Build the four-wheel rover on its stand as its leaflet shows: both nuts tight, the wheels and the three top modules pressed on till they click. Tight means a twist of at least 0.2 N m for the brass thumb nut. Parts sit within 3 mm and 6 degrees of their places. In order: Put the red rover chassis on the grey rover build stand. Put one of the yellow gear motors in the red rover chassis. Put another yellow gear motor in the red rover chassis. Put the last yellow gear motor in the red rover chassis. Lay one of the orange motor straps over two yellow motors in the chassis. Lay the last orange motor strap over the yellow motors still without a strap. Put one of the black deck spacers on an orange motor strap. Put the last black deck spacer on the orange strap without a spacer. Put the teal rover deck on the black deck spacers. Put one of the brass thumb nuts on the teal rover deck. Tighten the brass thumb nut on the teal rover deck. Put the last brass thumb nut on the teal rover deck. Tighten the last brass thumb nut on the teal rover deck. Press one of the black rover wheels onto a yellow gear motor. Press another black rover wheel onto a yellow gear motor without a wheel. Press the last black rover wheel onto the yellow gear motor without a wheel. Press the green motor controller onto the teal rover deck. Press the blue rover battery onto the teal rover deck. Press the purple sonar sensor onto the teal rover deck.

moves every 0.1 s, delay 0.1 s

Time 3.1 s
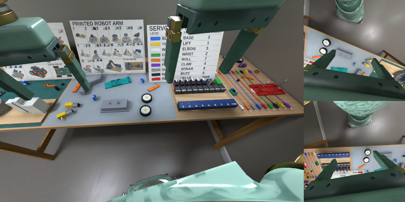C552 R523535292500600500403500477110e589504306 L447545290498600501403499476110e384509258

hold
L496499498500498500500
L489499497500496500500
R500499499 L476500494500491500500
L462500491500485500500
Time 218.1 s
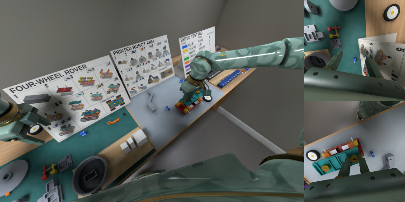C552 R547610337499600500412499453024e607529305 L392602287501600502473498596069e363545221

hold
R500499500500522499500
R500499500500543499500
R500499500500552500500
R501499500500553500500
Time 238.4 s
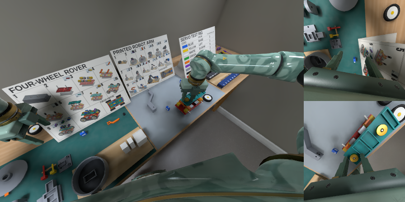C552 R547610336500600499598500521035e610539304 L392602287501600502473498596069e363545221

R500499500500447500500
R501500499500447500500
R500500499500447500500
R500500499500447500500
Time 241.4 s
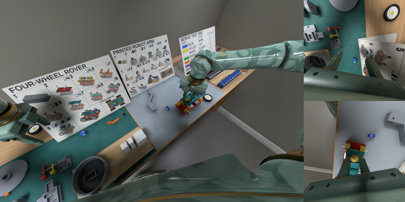C552 R548610337500600501423500564025e609533305 L392602287501600502473498596069e363545221

R501500499500554500500
R501500499500554500500
R501500499500553500500
R501500499500553500500
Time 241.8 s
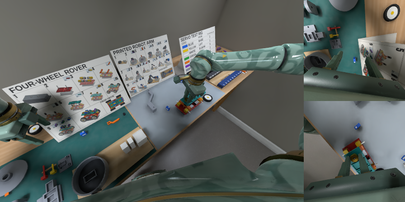C552 R548610336500600501491499600025e610535304 L392602287501600502473498596069e363545221

R501500499500554500500
R500500499499554500500
R500500499499554500500
R500500500500554500500
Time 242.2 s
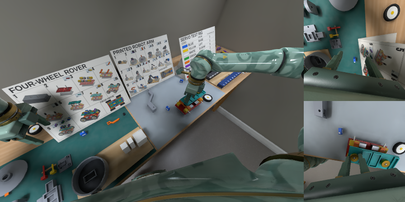C552 R548610336500600500564500577024e610538304 L392602287501600502473498596069e363545221

R501500500500554500500e501504499
R501500500500554500500
R501500500500554499500
R501500500500555499500
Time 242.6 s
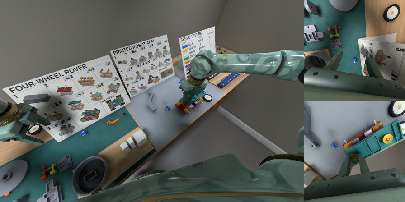C552 R547610336500600499600500510025e610540304 L392602287501600502473498596069e363545221

R501500500500555500500
R501500500500554500500
R501500500500554499500
R501500500500554499500e500504500
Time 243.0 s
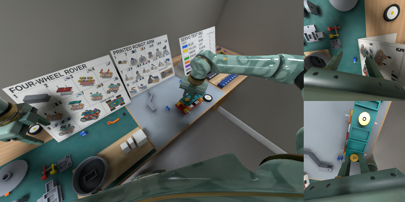C552 R547610337499600499577500436025e611544303 L392602287501600502473498596069e363545221

R501500499500554500500
R501500499500555500500
R501500498499554500500
R500500499499554500500
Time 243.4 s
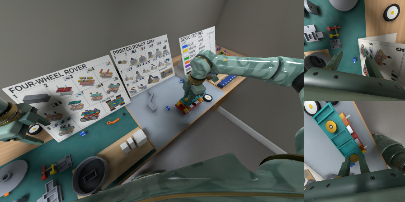C552 R547610337499600500509500400025e611546302 L392602287501600502473498596069e363545221

R500500499499554500500
R500500499500550500500e499504500
R500500499500533500500
hold
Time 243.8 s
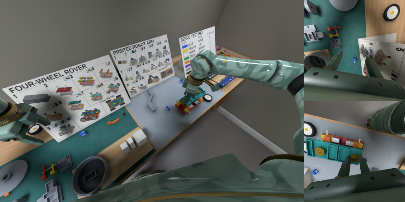C552 R548610337499600500440500420025e611548302 L392602287501600502473498596069e363545221

R500500499500502500500
hold
R500500499500500500514
R500500499500500500512
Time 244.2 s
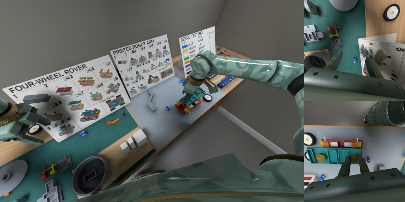C552 R548610337499600500436499423033e611548302 L392602287501600502473498596069e363545221

hold
R500499500
R500499500500497500500
R500499500500480500500
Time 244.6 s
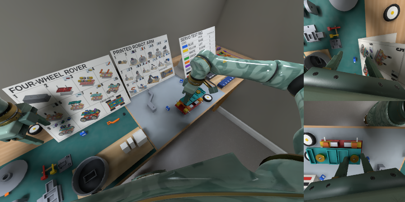C552 R547610337499600500437499422036e611548302 L392602287501600502473498596069e363545221

R500499500500461500500
R500499500500451500500
R500500500500450500500
R500500500500450500500
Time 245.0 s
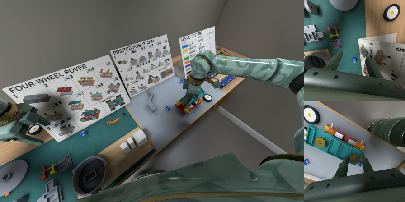C552 R547610337499600499497499400036e611546303 L392602287501600502473498596069e363545221

R500500500500450500500
R499499499501450500500
R500500499500450500500e500491501
R501499500500450500500
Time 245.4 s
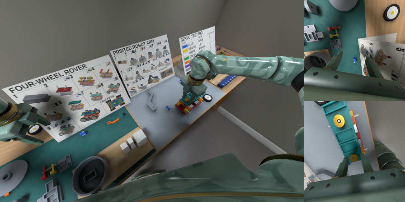C552 R547610337500600499565499424036e611543303 L392602287501600502473498596069e363545221

R501499500500453500480
R500499499500470500500
R500500499500489500500
R500500500
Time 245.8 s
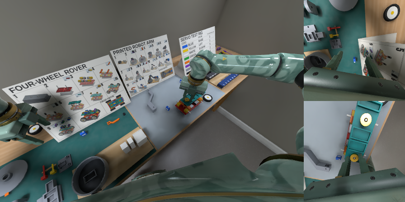C552 R547610336500600499592499460025e610542303 L392602287501600502473498596069e363545221

hold
hold
R500500500500521500500
R500500500500541500500
R501500499500550500500
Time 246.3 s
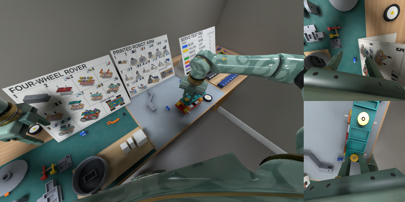C552 R547610337500600499577500436025e611543303 L392602287501600502473498596069e363545221

R501500500500550500500
R501500499500551500500e499504500
R501500499500551500500
R501499499499550500500
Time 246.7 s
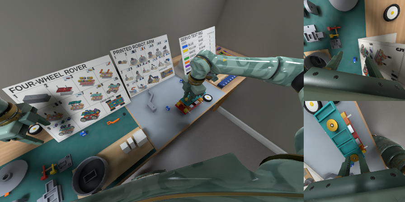C552 R547610337499600500514500401025e611545303 L392602287501600502473498596069e363545221

R501499499499551500500
R500499499500551500500
R500499499500547500500
R500500499500531500500
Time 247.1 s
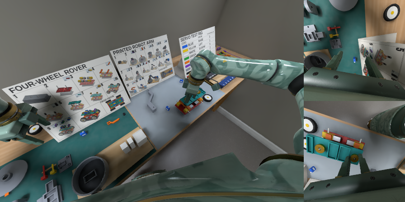C552 R547610337499600500445500416025e611549302 L392602287501600502473498596069e363545221

hold
R500500499500502500500
hold
R500500499500500500515
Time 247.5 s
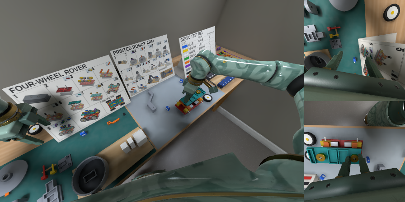C552 R548610337499600500437500423024e611549302 L392602287501600502473498596069e363545221

R500500499500500500512
hold
hold
hold
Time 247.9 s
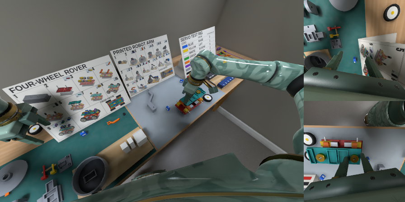C552 R548610337499600500437500423036e611549302 L392602287501600502473498596069e363545221

R500499500
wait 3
R500483501
R501466502500499500500
R504454502499494499500
R508451502498487497500e500472502
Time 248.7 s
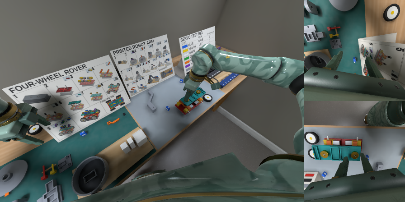C552 R548601338499600500438500422036e611544302 L392602287501600502473498596069e363545221

R515456504497476495500
R520465507497466493540
R524479509497460491500
R526492510498458490500
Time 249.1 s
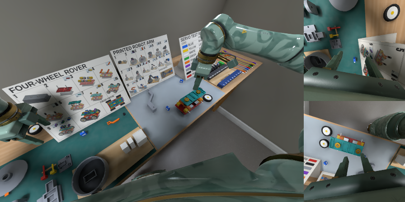C552 R554583340507600498473500404054e611533302 L392602287501600502473498596069e363545221

R527498512500457490500
R528500513501457491500
R528500513503458491500
R527501514504458491500
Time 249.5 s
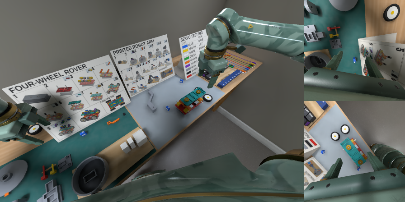C552 R566583345519598507535500406076e615530298 L392602287501600502473498596069e363545221

R525500514506458492500
R523499513507458493500
R522498513508458494500
R522498513508458496500
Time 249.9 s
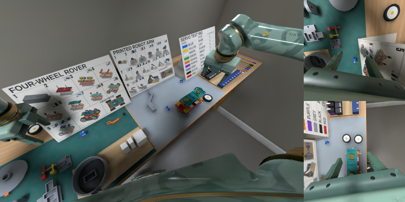C552 R576583351519594528583500444076e624532288 L392602287501600502473498596069e363545221

R521499513509458497500
R520499512509458499500
R519498511509458500500
R519499511509458502500
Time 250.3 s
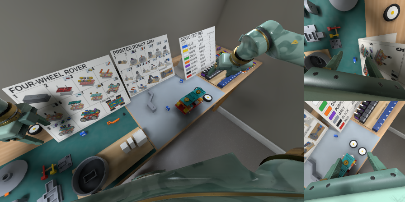C552 R585582356498589546600500503076e632538273 L392602287501600502473498596069e363545221

R517507510509461503500
R515518508507466504500
R510535505505477503500
R506549503503488502500
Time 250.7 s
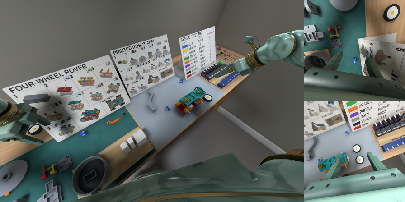C552 R591588360470583547584500554076e634540267 L392602287501600502473498596069e363545221

R503558500501495501500
R502559499
R500554498
R499545498
